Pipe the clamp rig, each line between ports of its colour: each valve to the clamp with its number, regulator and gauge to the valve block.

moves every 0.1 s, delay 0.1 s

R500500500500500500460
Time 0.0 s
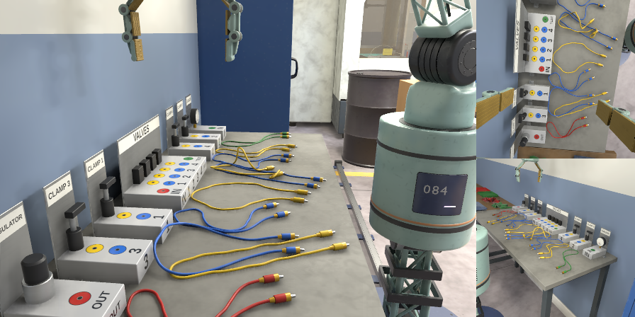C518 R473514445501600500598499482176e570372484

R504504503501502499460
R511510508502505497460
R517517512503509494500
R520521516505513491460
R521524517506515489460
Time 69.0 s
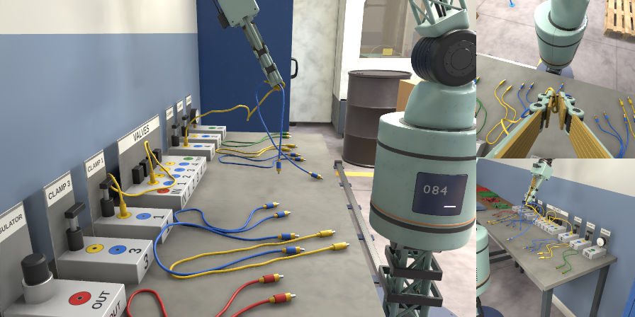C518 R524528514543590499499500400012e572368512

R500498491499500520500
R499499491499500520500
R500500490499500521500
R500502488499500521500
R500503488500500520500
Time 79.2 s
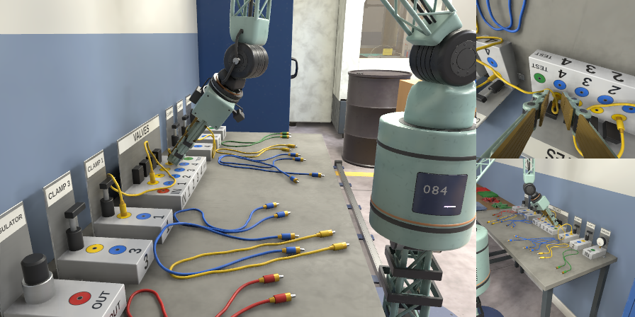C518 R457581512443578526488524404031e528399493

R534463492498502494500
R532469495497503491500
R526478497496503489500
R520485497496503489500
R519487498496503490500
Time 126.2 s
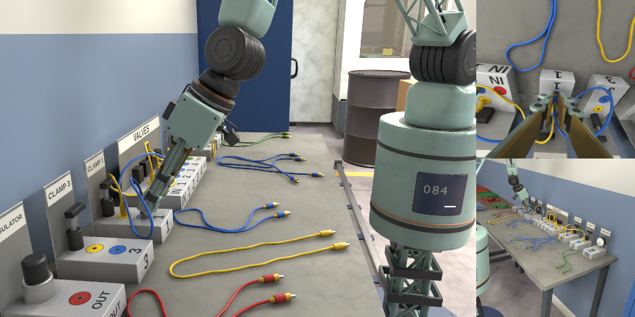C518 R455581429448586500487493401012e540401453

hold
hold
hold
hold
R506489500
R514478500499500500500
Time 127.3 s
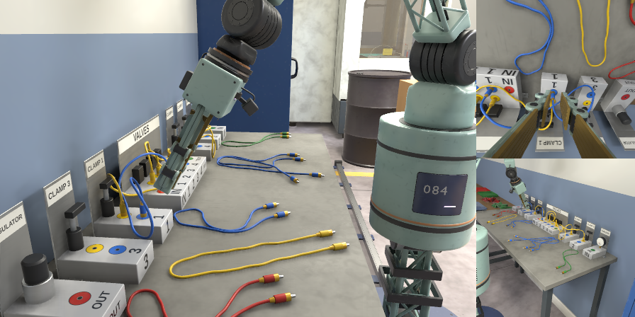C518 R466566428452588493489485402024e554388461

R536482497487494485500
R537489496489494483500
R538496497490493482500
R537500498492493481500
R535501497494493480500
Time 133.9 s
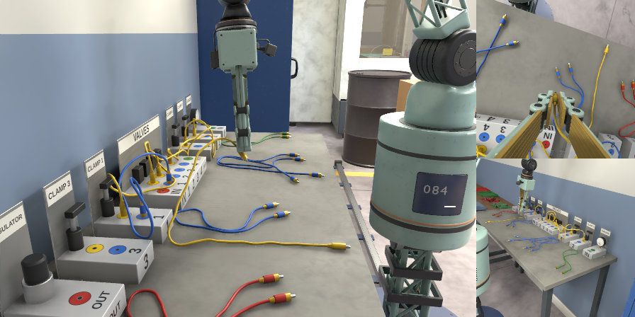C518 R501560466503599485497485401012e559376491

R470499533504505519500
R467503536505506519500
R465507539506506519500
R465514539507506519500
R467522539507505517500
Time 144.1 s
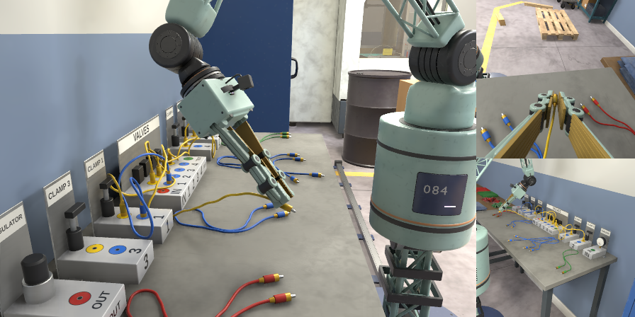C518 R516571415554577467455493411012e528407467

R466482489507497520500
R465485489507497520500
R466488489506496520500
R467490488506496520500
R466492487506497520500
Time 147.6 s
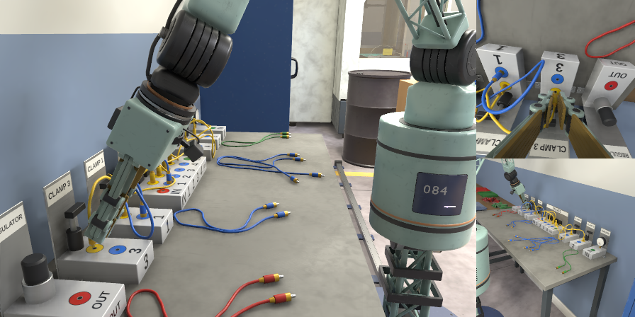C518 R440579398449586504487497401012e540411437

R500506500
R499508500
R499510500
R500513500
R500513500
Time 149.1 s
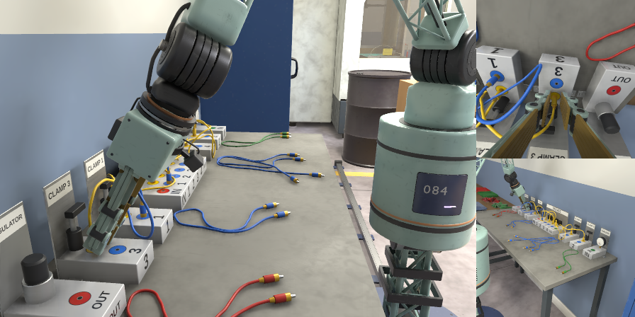C518 R440582398449586504487497401024e539414435

hold
hold
hold
hold
R506489500
R514478500
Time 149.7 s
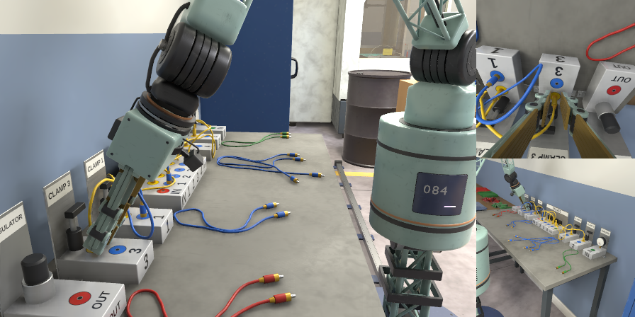C518 R440582398449586504487497401024e539414435

R522467499501499499500
R525467498501499496500
R525472497502499492500
R523477496502498490500
R523483495502497488500
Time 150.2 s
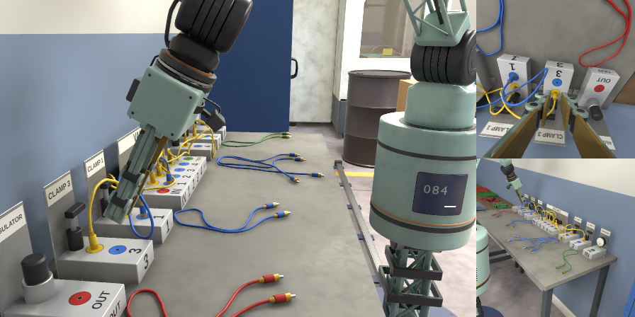C518 R451567397454589504489498401024e549402439

R528484496502496487500
R533484497502496485500
R539487503503496482500
R542490511503495480500
R540495520502494479500
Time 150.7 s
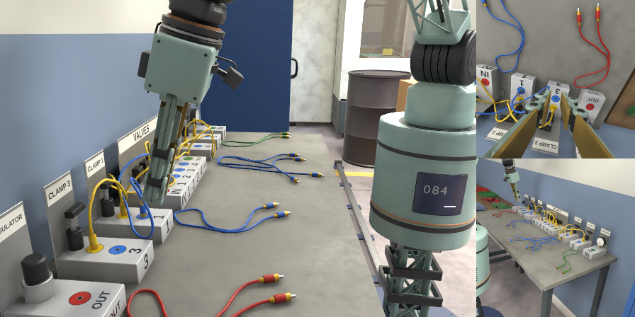C518 R468559397475597505496505400024e555395444

R535499528502494478500
R529503534503495477500
R525504536504495477528
R522505536503494478500
R520507537503494478500
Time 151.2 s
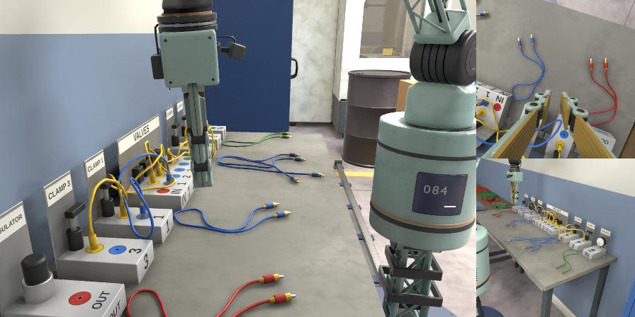C518 R483559411505600508508508401024e551394451

R520507540504495478500
R519507541504495478500
R520507541504494479500
R519510540504494479500
R520513540505495479500
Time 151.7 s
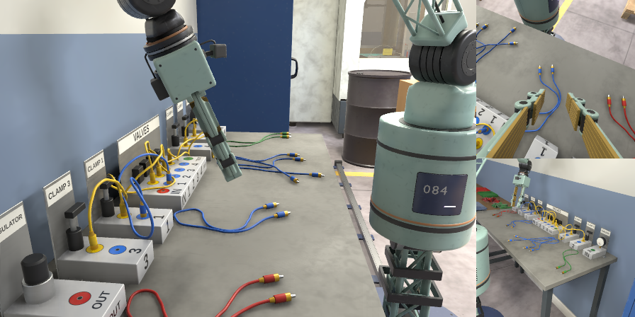C518 R495562433540590516522507403052e538401457

R520517540505494479500
R522521538505494479500
R523525532504494479500
R523529525504495481500
R522529518504495483500
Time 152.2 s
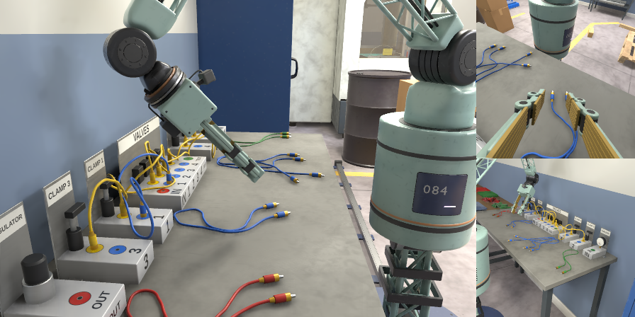C518 R506572451566571525534502406052e521418459

R518527511503495487500
R512522506502496491500
R508516504502498495500
R505511502
R503505501
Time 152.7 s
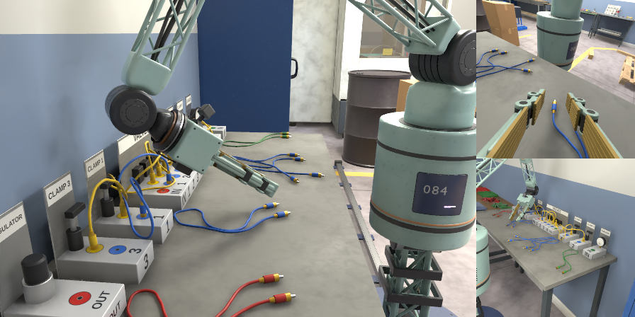C518 R513584456576557532539500408052e510436455

hold
hold
hold
R501509500500501500474
R502518500
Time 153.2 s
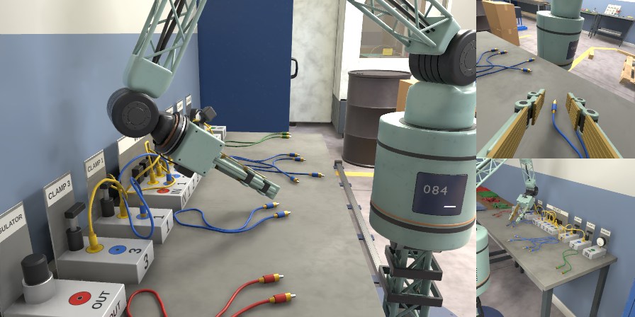C518 R514584456576557532539500408052e510436455

R503522501
R502517500
R501512501
R500509500
hold
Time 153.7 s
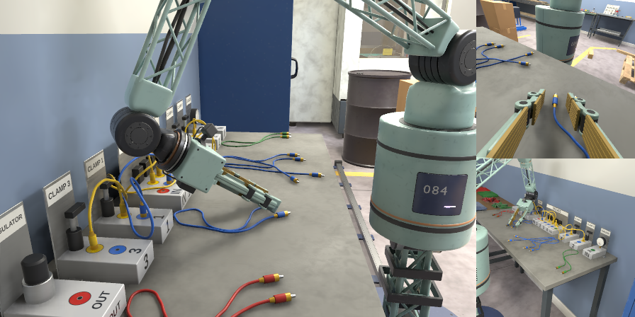C518 R515593456576556532538500408052e506443453

R500501500
hold
R500500501500500501474
R500500500
R500500500500500500500
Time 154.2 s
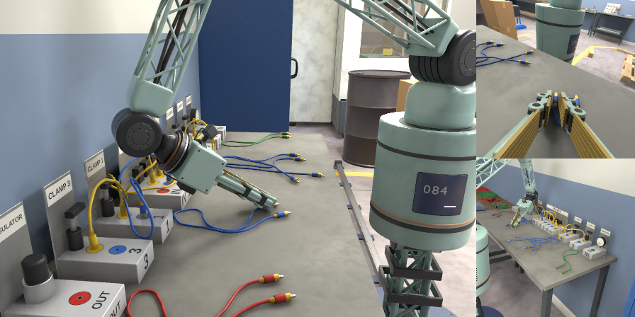C518 R515594457576557531538500408012e506443453

hold
hold
hold
R500490502499501502500
R500479504497502505500
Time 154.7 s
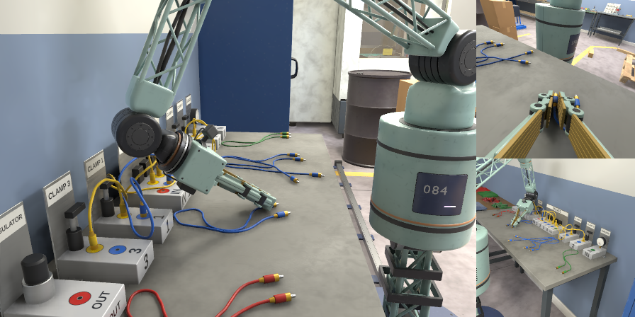C518 R515594457576557531538500408012e506443453

R499471505494503511500
R497471506493505515500
R496471509493506517500
R496473511493507517500
R495474513493507517500
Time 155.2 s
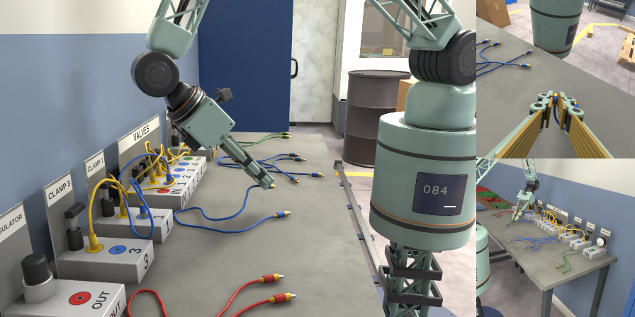C518 R513580460563575519531498405012e518419464

R493476515494506517500
R492478516495506517500
R492480516495507517500
R491482516495507517500
R491483517496507517500
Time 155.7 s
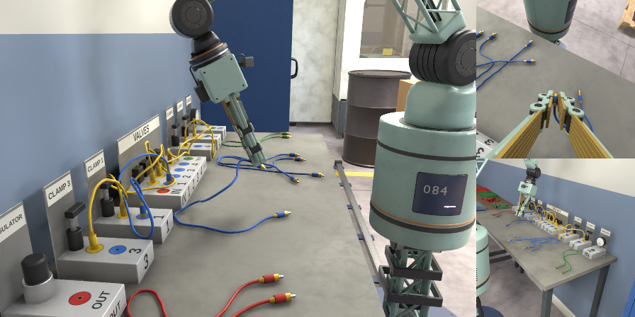C518 R510569468539592504520496402012e538393481

R491485517497508517500
R492487517497508517500
R491489517497507518500
R489491518498507518500
R488493518499508518500
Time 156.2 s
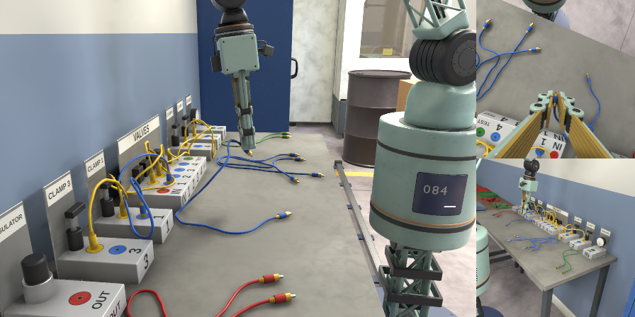C518 R505562477509599493508493401012e557378493

R487495519499508517500
R485498519500507518500
R484502520501507518500
R482506517502507518500
R480509516502507517500
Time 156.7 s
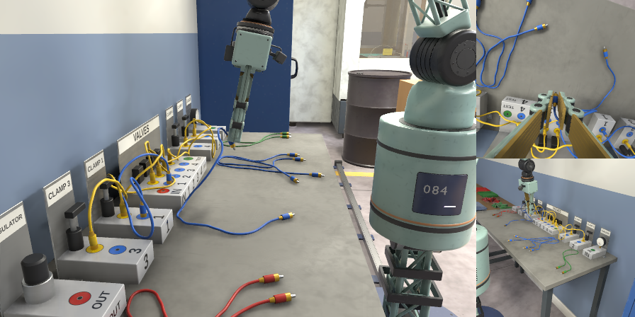C518 R498560486480598492498492400012e567371500

R477515517503506517500
R475520521504506518500
R472523517505505519500
R469525512507504519500
R464525508506503514500
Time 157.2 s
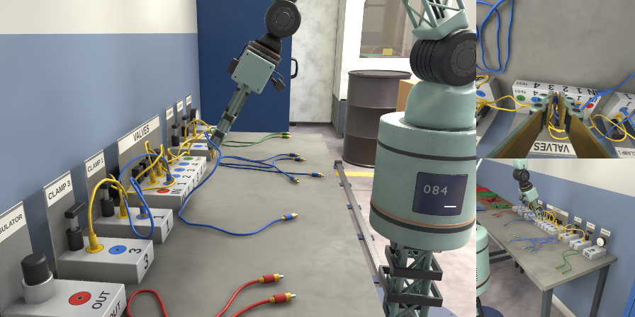C518 R484568495449586500489494401012e555378498

R461521506504502508500
R464515506
R471511504
R481507503
R487505501
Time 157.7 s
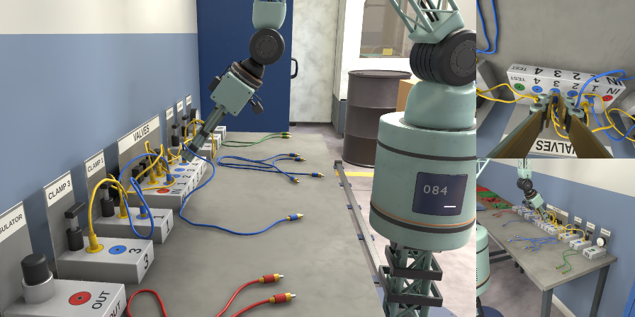C518 R467576499441580506488498401012e537391496

R493503500
hold
hold
hold
hold
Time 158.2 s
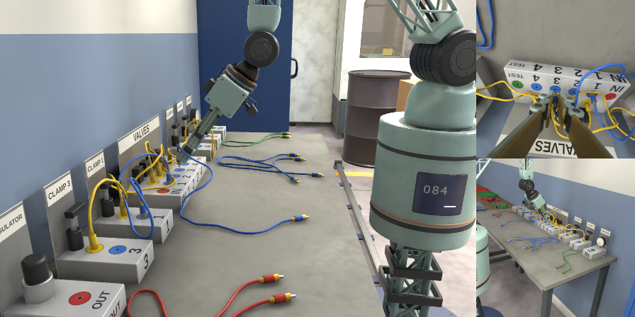C518 R464577499441580506488498401012e534393496

hold
R500501500
R500503501500501501500
R500505502
R500505502500500502500
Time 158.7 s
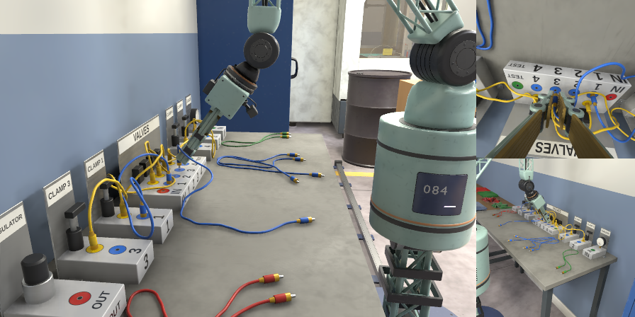C518 R464578499440580506487498401012e534394496

R500505501
R500505501
R500507501
R500508501
R500508501
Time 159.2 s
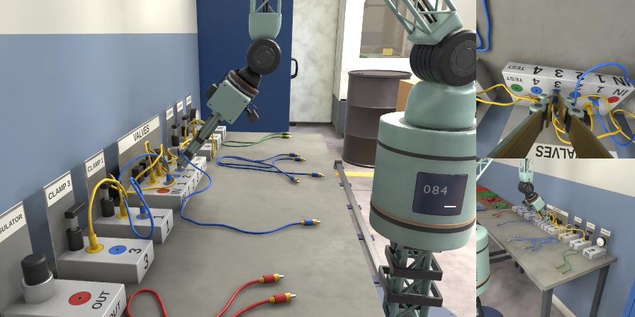C518 R464580500438579505488497401012e530397496

R501509501
R501509501
R501507501
hold
hold
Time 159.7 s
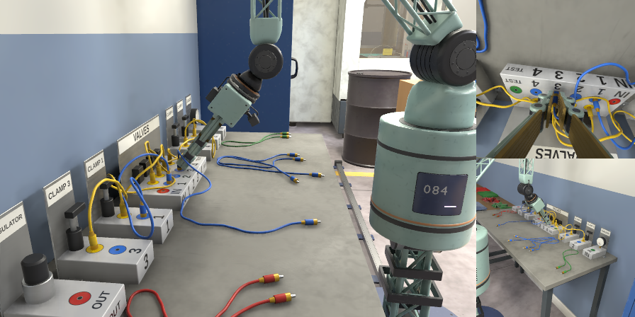C518 R464582500437578506488497401012e528399496

hold
R501504501501500498514
R501503501501500497512
hold
R500500500
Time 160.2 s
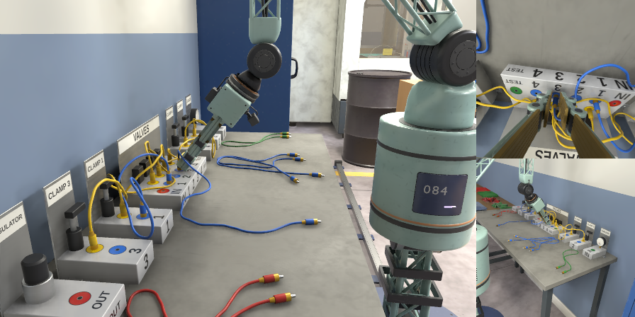C518 R465583500439579506488498401023e529399496

hold
R500500500
hold
hold
hold
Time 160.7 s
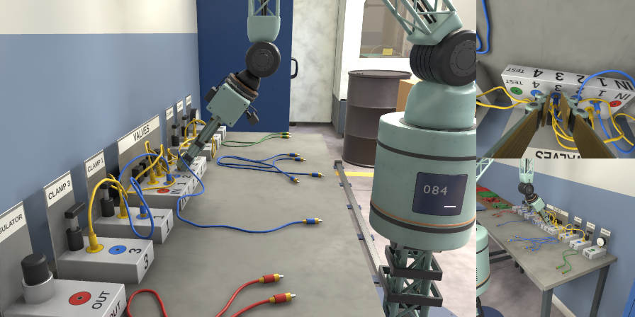C518 R465582500440580506487498401024e529398496

hold
hold
hold
hold
hold
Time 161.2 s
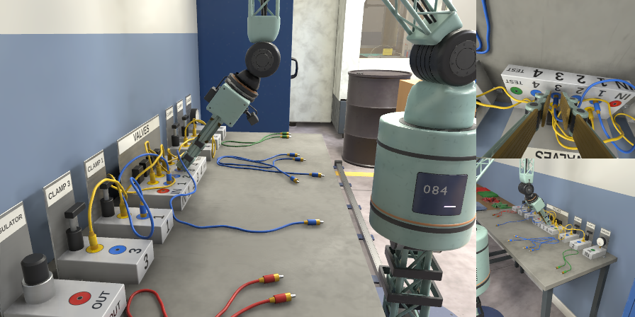C518 R465582500440580506488498401024e529398496

hold
hold
hold
hold
hold
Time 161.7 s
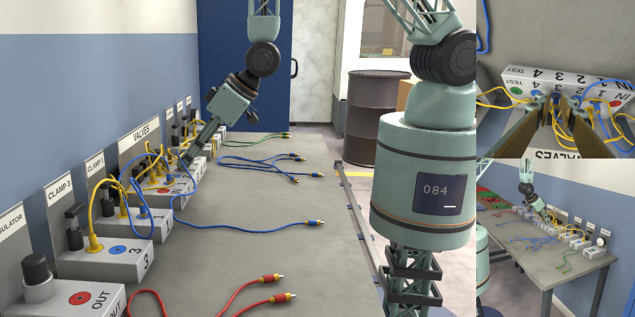C518 R465582500440580506488498401024e529398496

hold
hold
hold
hold
hold
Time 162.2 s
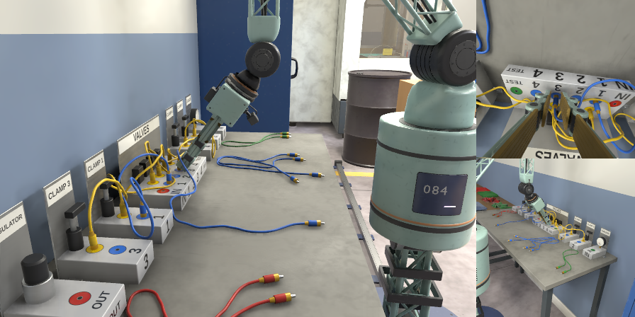C518 R465582500440580506488498401024e529398496

hold
hold
hold
hold
hold
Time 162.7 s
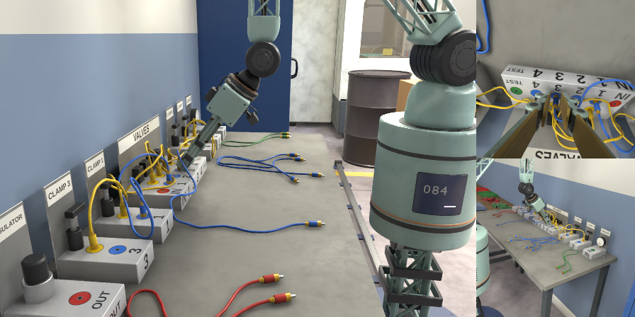C518 R465582500440580506488498401024e529398496

hold
hold
hold
hold
hold
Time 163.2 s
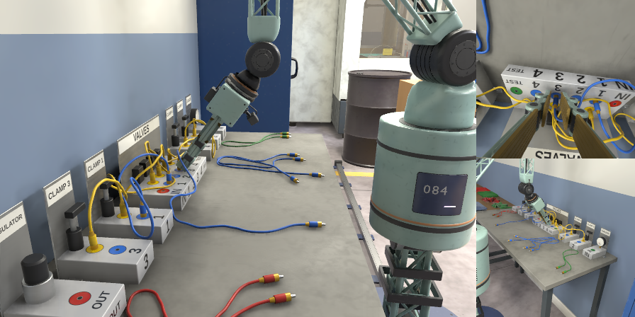C518 R465582500440580506488498401024e529398496

hold
hold
hold
hold
hold
